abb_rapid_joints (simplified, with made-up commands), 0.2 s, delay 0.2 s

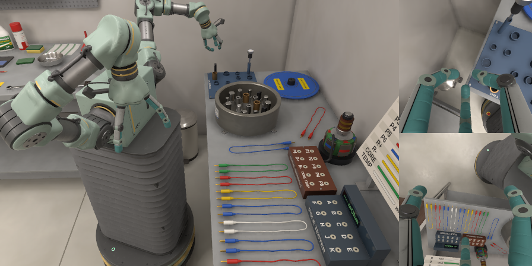R joints 165 51 -117 98 -112 162 66, 290 -318 1233, 0 0 -100, 0 100 0, 142, tips 0 -82 147, 71 41 147, -71 41 147. L joints 43 135 -60 101 -92 66 -58, 178 732 1011, 25 36 -90, 94 -33 13, 28, tips 0 22 146, 19 -11 146, -19 -11 147. Torso joints 255. Base. Camera 667 -841 1707, -28 73 -63, 94 34 -2
T_ROB_R: MoveAbsJ [165.3,50.6,-117.3,97.7,-111.9,161.7,66.2], v10, fine, tool0;
T_ROB_R: g_MoveTo 142.1;
T_ROB_R: Set_thumb [0.0,-81.8,146.7];
T_ROB_R: Set_index [70.7,40.8,146.7];
T_ROB_R: Set_middle [-70.8,40.7,146.7];
T_ROB_L: MoveAbsJ [43.0,134.9,-59.7,101.1,-92.0,65.5,-58.1], v10, fine, tool0;
T_ROB_L: g_MoveTo 28.1;
T_ROB_L: Set_thumb [0.0,22.1,146.3];
T_ROB_L: Set_index [18.8,-11.1,146.4];
T_ROB_L: Set_middle [-19.4,-11.2,146.6];
Set_torso [255.5];
Set_base [0.0,0.0,0.0];

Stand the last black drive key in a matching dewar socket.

T_ROB_R: MoveAbsJ [165.4,50.6,-117.4,97.7,-111.9,161.8,66.2], v10, fine, tool0;
T_ROB_R: Set_index [70.7,40.7,146.8];
T_ROB_L: MoveAbsJ [30.8,129.1,-53.8,89.6,-83.1,82.1,-66.3], v300, fine, tool0;
T_ROB_L: g_MoveTo 28.3;
T_ROB_L: Set_thumb [0.0,22.3,146.4];
T_ROB_L: Set_index [18.8,-11.3,146.1];
T_ROB_L: Set_middle [-20.2,-11.8,145.9];
